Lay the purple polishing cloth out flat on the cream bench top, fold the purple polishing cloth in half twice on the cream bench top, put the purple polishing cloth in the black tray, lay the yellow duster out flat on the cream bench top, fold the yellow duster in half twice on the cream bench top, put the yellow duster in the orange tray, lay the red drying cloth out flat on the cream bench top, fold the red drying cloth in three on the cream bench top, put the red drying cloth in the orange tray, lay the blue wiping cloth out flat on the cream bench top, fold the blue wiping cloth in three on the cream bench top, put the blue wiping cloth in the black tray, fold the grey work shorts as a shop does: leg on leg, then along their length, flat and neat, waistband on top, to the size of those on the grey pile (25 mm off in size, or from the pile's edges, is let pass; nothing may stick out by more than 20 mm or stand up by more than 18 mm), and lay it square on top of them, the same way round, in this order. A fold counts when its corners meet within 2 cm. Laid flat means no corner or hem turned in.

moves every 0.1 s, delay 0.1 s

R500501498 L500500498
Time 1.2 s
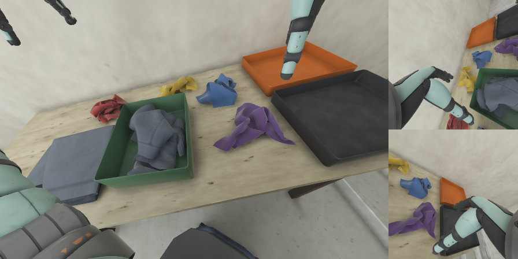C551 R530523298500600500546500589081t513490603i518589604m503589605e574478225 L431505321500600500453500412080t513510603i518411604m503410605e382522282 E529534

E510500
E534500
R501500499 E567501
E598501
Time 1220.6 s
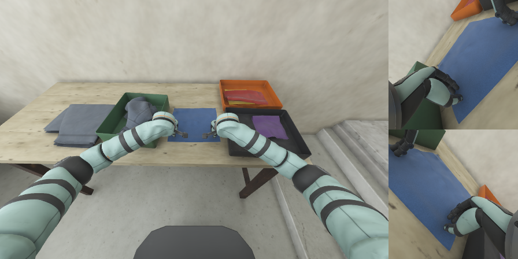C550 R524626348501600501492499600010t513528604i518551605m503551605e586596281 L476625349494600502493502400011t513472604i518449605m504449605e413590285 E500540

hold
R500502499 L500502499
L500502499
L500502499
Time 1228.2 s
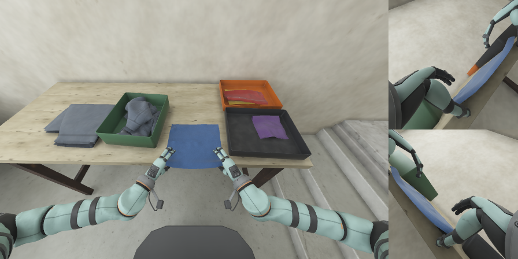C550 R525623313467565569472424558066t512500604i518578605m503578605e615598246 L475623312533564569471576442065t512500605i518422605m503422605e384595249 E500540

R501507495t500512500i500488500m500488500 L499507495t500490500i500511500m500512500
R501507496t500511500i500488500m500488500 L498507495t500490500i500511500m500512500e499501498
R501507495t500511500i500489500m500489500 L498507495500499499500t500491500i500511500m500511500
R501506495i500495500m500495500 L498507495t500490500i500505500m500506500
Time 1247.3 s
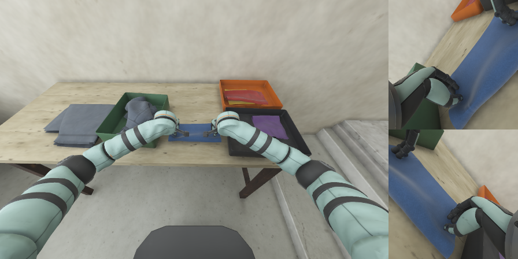C550 R524626350500600502492499600010t513528604i518551605m504551605e587593283 L477625351495600503493502400011t513472604i518449605m503450605e415590286 E500540

hold
R500501498 L500501497
R500501495 L500502494
R500502490 L499502491t499500501
R500502487t500499501 L499502487m500499500
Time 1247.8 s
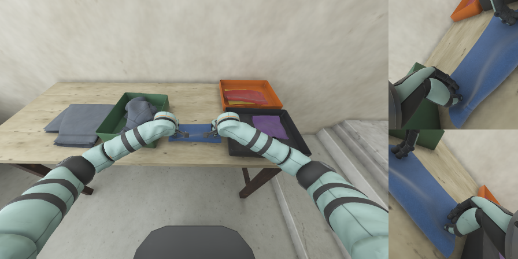C550 R524626348500600502492498600010t513528604i518551605m504551605e588593283 L477625350495600503493503400010t513472604i518449605m503450605e414591285 E500540

R500501485500501500500 L500502484
R500502484 L500502484
R500502485 L500502484t500503500
R500502485t500497500 L501502484
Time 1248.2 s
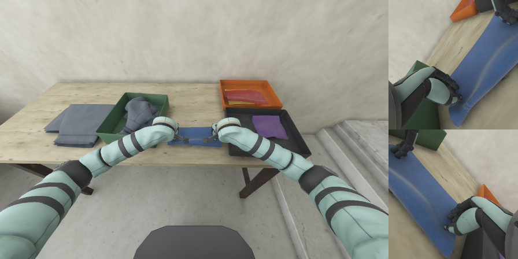C550 R524626342500600502493498600009t513529605i518551605m504551605e589595281 L477625344495600503493503400009t512470605i518449605m503449605e412593283 E500540

R500502484 L501502484t500504500
R500502484 L500502484
R500502484 L500502484
R500502484 L500502484i500501500m500501500
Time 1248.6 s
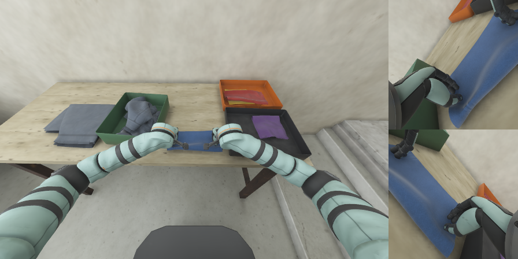C550 R524626336500600502493498600010t513528604i518551605m504551605e591597278 L477625337495600503493503400010t512472604i518449605m503449605e410595280 E500540

R500502485 L500502484499500500500t500503501
R500502485m500501500 L500502484m500501499
R499502484 L499502484t501503501
R500502484 L500502484
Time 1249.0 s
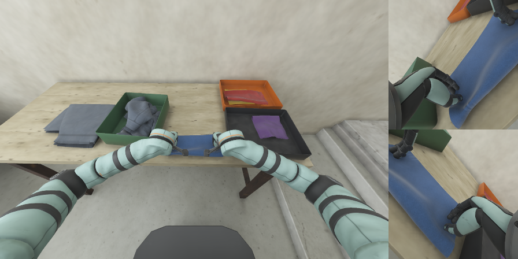C550 R524626329500600502493498600010t513528604i518551605m504551605e592599275 L477626330495600503493502400010t512472604i517450605m503450605e409597277 E500540

R500502484t500497501 L500502484m500499501
R500502484 L500502484m500499501
R500502485 L500502484i501499500
R500502485 L500502484
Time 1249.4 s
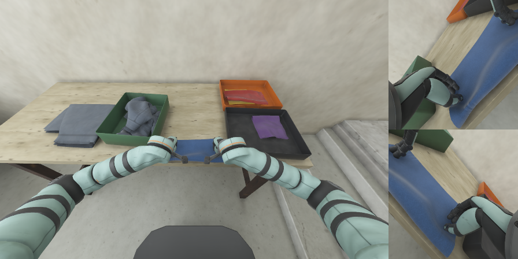C550 R524626323500600502493498600011t513528604i518551605m504551605e593601272 L477625324495600503493502400010t513472604i518450605m503449605e408599275 E500540

R500502484m499500501 L500502483
R499502484 L500502483
R499503486 L500502486t500503501i499500500
R500503489 L501502489
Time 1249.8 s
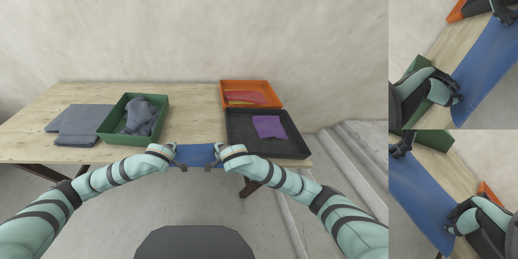C550 R524626316500600502493498600011t513528605i518551605m503551605e594603269 L477625317495600503493502400011t513472605i518449605m503449605e408602271 E500540

R500502493m501501501 L501502493
R500502496 L500502496
Lt499502500
Rm500501500
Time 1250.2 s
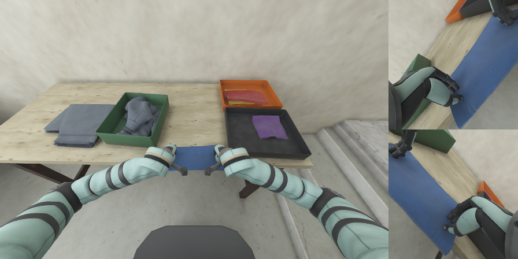C550 R524626314500600502493498600011t513527605i518551605m504551606e594604267 L477625315495600502493502400011t513473605i517449605m503449605e408603270 E500540

hold
R500501499 L500500500
R500491499502498500500 L499491499502502497500
R500481499504497501500 L498482498505503495500t500501500
R500485498503498501500t500501500 L499486498504502496500t500499500
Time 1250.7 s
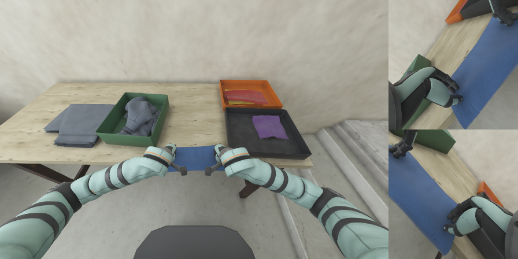C550 R524624314500600503492497600013t513526605i518551605m503551606e594604268 L477624314497600503491503400012t512474605i517449605m503449605e406602270 E500540

Lt500498500
Rm500499499 L500500499
hold
hold
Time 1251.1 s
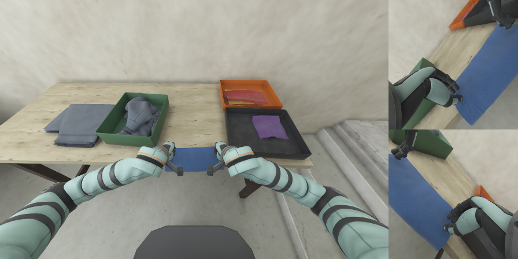C550 R524620314499600506490494599012t513527605i518551605m503551605e595603268 L477620314500600507490507401011t512473605i517449605m503449605e405601270 E500540

hold
R500499498504498500500t500495499i500505500m500506500 L500499498503502499500t500505500i500495500m500495500
R500497496507496501500t500490499i500511500m500511500 L500498496506503498500t500511500i500489500m500489500
R500495493510495502500t500485500i500515500m500516501 L500496494510504498500t500515500i500485500m500485500
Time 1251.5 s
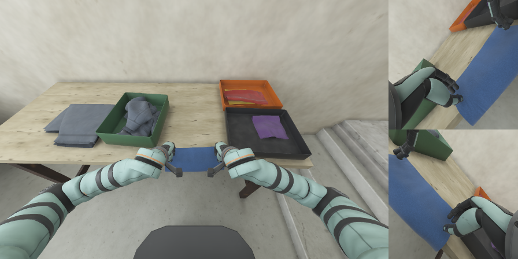C550 R524620314499600509488491599016t513525605i518554605m503554605e595603268 L477619314501599510488510401016t512475605i517446605m503446605e404601269 E500540

R499495491513494503500t500483500i500517500m500517501 L500494492513506498500t500517500i500483500m500483500
R500494491514494503500t500482500i500518500m500518500 L500493491514507497500t500518500i500482500m500482500
R501494492514494503500t500483500i500517500m500516500e520490490 L500494491514507496500t500517500i500483500m500483500e481491491
R501495492514493503500 L500494491514507497500
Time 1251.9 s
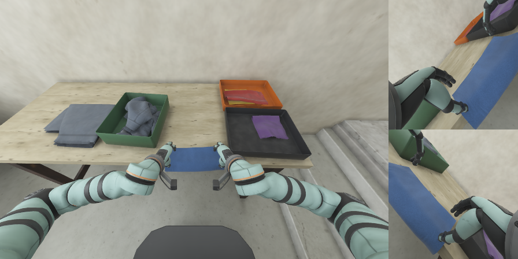C550 R524616311493596528480471594058t513505605i518576606m503575605e602602263 L477616311507596529480529406058t512496605i517425606m503425606e398600265 E500540

R500495492515493503500 L500494491514506497500t500506499
R500498491514493504500 L500497491514506496500
R501501490514493504500 L500501490514507496500
R501506489514494505500 L500506489514506495500
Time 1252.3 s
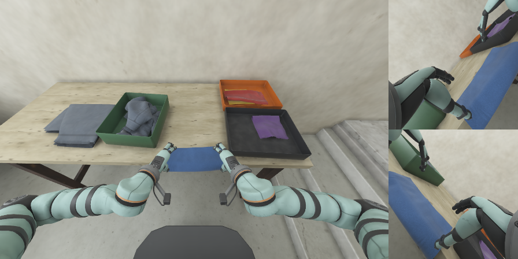C550 R524614308485587547473451582075t513496605i518583605m503583606e610598258 L477614308515587547474550417075t512504605i517417605m503417606e391597260 E500540

R500510489514494506500 L500511489514506494500e488498483
R500513489514494506500 L500513489514506494500
R500514489514494506500 L500513490514506494500
R500515491512495505500 L501514492512505495500
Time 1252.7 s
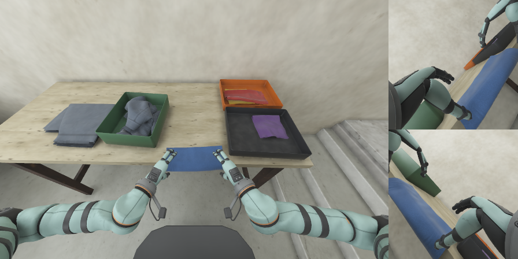C550 R524617304473573562471432567075t513496605i518583605m503583606e615597249 L478617304527573563472568433075t512504604i517417605m503417606e385596252 E500540

R499515494510496504500 L501516494509504496500
R499517499 L500518499506503498500
R501520505 L500520504e503502501
R501517509 L500516509
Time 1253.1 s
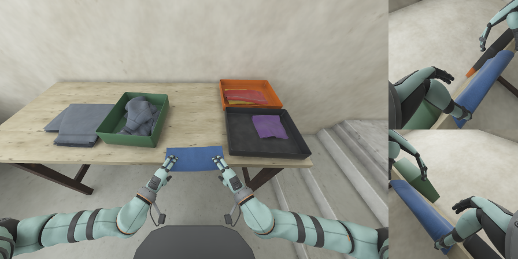C550 R523624303466565569471424558075t513496605i518583605m503583606e616599243 L478624303534564569471577443075t512504604i517417605m503417606e384598247 E500540

R500511511 L499510512
R500506513 L499505514
R500502515 L499501516
R500499514e499496512 L499499515
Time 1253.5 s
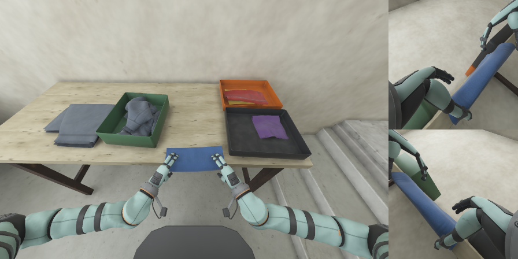C550 R523628309466565569471424558075t513496605i518583605m503583606e614600245 L478627309534564569471577443075t512504604i517417605m503417606e386598249 E500540

R500498512 L499498512
R500494507 L500494506
R500489502 L500490501
R500491500501500500500 L500491499e498495504
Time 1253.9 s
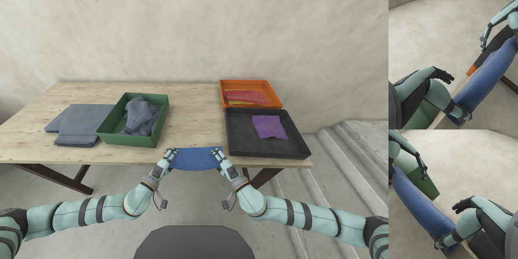C550 R523626313466565568471424558075t513495605i518583605m503583606e614599249 L478625313534564569471577443075t512505604i517417605m503417606e386597252 E500540

R500494500 L500494499
R500497500
hold
R499500499
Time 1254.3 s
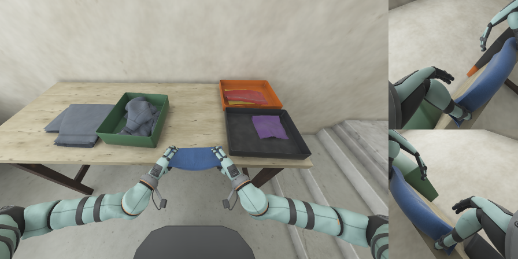C550 R523623313466564569471423558076t513495604i518583605m503583606e614598249 L478623313534564569471577443075t512505604i517417605m503417606e385595253 E500540

hold
Rt499502500
hold
R501501498 L500501498
R501502496t499502500 L499502495
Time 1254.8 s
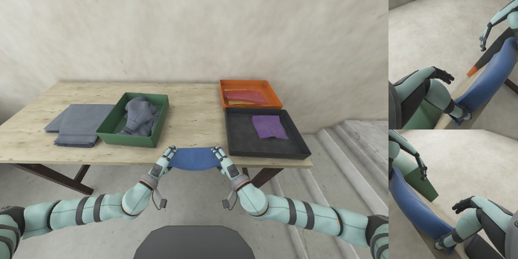C550 R523623313466564569471423557075t513495604i518583605m503583606e614598249 L478623313534564569471577443075t512505604i517417605m503417606e385595253 E500540

R502504493 L498503492
R503506490499500500500t499500500 L497505490500499499500
R503508490t500499500 L497508490
R502511491 L498511491500500500500
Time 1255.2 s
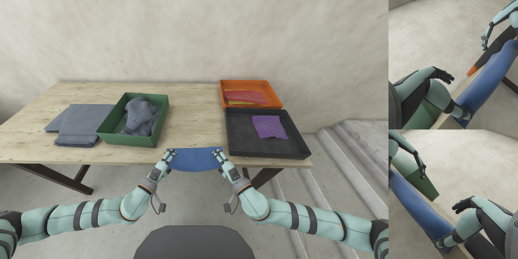C550 R524625310466565568471424558074t512496604i518583605m503583606e615598247 L477624310533564569472577442075t512505604i517417605m503417606e385596250 E500540

R502515492e500502495 L498514493
R503516493 L497515494
R502515495 L498514495e501502498
R501513497 L499513496
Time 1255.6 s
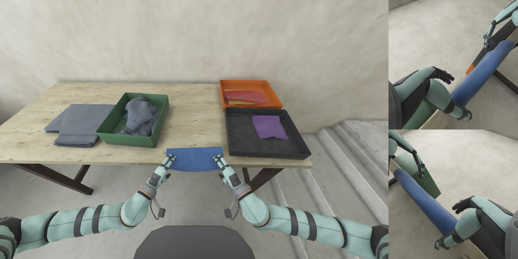C550 R525631307466565568471424558075t512496604i518583605m503583606e615599244 L475630307534564569472577442075t512505604i517417605m503417606e385598247 E500540

R500509498 L500510498
R500507499 L500508499
R500505499 L500505499
hold
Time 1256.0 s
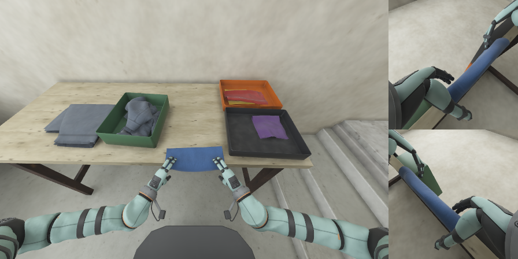C550 R525634307466565568471424558075t512496604i518583605m503583606e614600243 L475633307534564569472577442075t512505604i517417605m503417606e386599247 E500540

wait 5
R500502500 L500502500
L500503500
hold
R500502499
hold
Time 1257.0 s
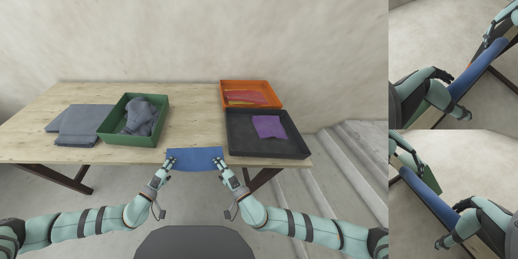C550 R525634307466565568471424558075t512496604i518583605m503583606e614601243 L475633307534564569472577442075t512505604i517417605m503417606e386599247 E500540

hold
L500502499
R500502499
R500503499
L500503499
hold
R500503500
